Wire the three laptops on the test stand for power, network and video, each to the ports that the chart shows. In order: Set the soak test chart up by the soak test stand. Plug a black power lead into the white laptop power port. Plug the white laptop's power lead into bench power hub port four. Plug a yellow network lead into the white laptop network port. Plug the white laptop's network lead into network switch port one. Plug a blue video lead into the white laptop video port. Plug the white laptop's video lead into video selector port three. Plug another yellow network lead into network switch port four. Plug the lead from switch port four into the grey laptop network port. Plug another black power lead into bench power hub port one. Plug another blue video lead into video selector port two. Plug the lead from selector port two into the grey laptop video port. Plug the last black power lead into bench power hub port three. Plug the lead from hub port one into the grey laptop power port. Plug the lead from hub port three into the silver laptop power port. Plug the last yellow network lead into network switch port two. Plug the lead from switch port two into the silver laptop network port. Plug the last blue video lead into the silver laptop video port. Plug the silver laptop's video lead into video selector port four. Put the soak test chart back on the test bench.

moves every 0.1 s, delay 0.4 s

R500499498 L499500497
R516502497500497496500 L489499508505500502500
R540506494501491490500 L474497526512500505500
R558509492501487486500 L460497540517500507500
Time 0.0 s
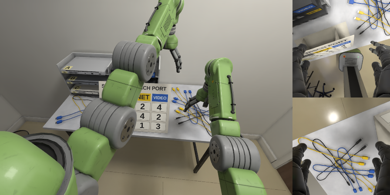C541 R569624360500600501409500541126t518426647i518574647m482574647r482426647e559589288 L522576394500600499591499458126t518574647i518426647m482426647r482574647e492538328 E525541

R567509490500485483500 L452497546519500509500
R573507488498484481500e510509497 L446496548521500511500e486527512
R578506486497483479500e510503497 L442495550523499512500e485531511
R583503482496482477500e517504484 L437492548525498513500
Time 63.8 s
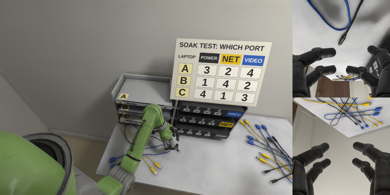C541 R666604279553566554428501569045t518470646i518531646m482531646r482469647e591626232 L541664339553584485529499596055t518557648i518486629m482486629r482515628e473642286 E525541

Lt500533498r500512506
Lt500521497m500488505
hold
hold
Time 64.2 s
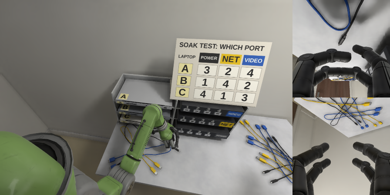C541 R666604279553566554428501569045t518470646i518531646m482531646r482469647e591626232 L541664339553584485529499596005t518528649i518506617m482494625r482506625e473642286 E525541

Lr500501500
Lt500501503i500508497m500508497r500493497
Lt500487504i500519490m500518490r500482490
L500501500500500499500t500472502i500525482m500525482r500475482
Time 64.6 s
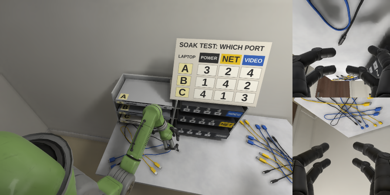C541 R666604279553566554428501569045t518470646i518531646m482531646r482469647e591626232 L541664339553584485529499596060t518559647i518482630m482483630r482517630e473642286 E525541

L501503499499500497500t500472499i500519487m500519487r500481487
L503506499498500494500t500482498i500507497m500513492r500487492
L506509498497500490500i500499505
L509512498496500487500t500540498i500475515m500487506r500513506
L509512498496500486500t500536498
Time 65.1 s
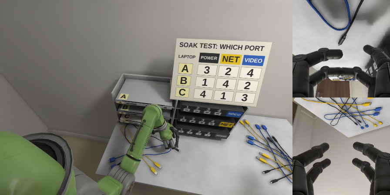C541 R666604279553566554428501569045t518470646i518531646m482531646r482469647e591626232 L541665339553583485529499596030t518545650i518499621m482494624r482506624e473642286 E525541

L508512499496500487500t500520496m500488505
L506513499497500488500t500501498
L505513499498500491500t500498500
L503513499499500495500t500499500
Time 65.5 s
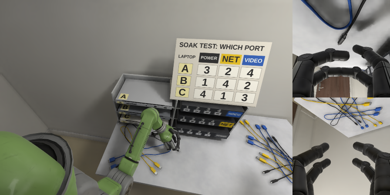C541 R666604279553566554428501569045t518470646i518531646m482531646r482469647e591626232 L543667338561577482529500596008t518529649i518505619m482494625r482506625e471644284 E525541

L501511499
L499511497t501500500
L500512497
hold
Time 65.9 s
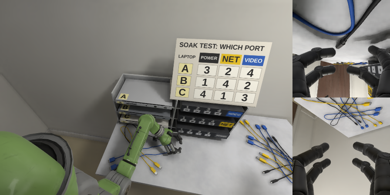C541 R666604279553566554428501569045t518470646i518531646m482531646r482469647e591626232 L547673338575563477530500596061t518559647i518482630m482482630r482518630e469646283 E525541

Lt503501501i500501500m500501500r500499500
L500509498t503496504i500512494m500512494r500488494
Lt503482505i500522487m500522487r500478487
R500500501 Lt503472503i500524483m500524483r500476484
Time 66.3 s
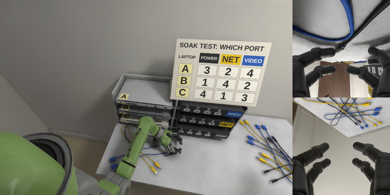C541 R666604279553566554428501569045t518470646i518531646m482531646r482469647e592626233 L548675339577561479529497596061t516559646i518482630m482482630r482519630e469647282 E525541

Lt503471500i500514491m500515491r500485491
L501510494495501502500t503473499i500504501r500487493
Lt504479498i500498506
Lt504483498i500498504r500486491
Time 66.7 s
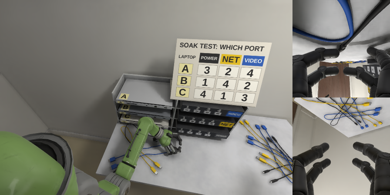C541 R666604279553566554428501569045t518470646i518531646m482531646r482469647e592626233 L548675339577561480529495596052t515558647i518489627m482488627r482512627e469647282 E525541

Li500499500
Li500501498
hold
Li500501500
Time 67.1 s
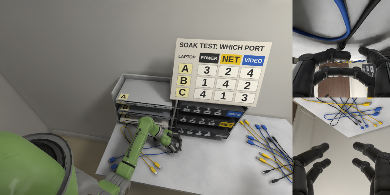C541 R666605279553566554428501569045t518470646i518531646m482531646r482469647e592626232 L549675339577560481528495596019t514541649i518506619m482494625r482506625e469647282 E525541

Li500500501
hold
Lt504487498
hold
Li500500499
hold
L497511495
Li500500501
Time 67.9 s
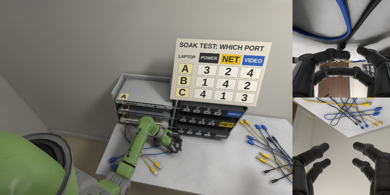C541 R666604279553566554428501569045t518470646i518531646m482531646r482469647e592626232 L549675339577560480529495596015t515537649i518506620m482494625r482506625e469647282 E525541

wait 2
Li500500499
hold
L496506494
L495500494496500505500i500500501
L494492496498500509500
L492483500501500513500t502495499
L490477503503500516500i500500499
L488478502504500518500t500498494i500486511m500497506r500503506
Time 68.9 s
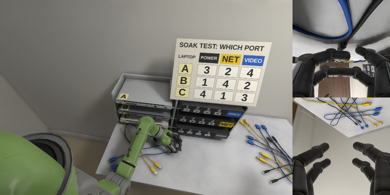C541 R666604279553566554428501569045t518470646i518531646m482531646r482469647e592626232 L548674339577561479529496596011t516533648i518506619m482494625r482506625e469647282 E525541

L489483502504500515500t500489484i500480511m500492506r500508506
L492489502503500511500t500494485i500479508m500488504r500513504
L495494502t500498491m500490501
L497498501500501502500i500493501
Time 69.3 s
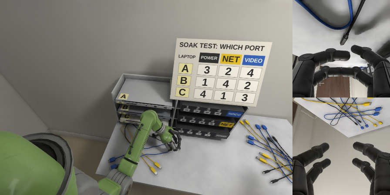C541 R666604279553566554428501569045t518470646i518531646m482531646r482469647e592626232 L545669338566573481529499596004t518526647i518506620m482494625r482506625e471645283 E525541

L498499500500501501500
L499499499
Lt500499500i500501500r500499500
L501503499499499497500i500501500
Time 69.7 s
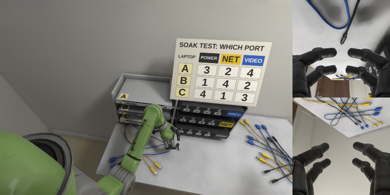C541 R666604279553566554428501569045t518470646i518531646m482531646r482469647e591626232 L542665340553583484529499596019t518518631i518483630m482483631r482517630e473642286 E525541

L503506500498499493500m500501500
L504512500497499488500
L506516500495498484500
L507518501495497483500
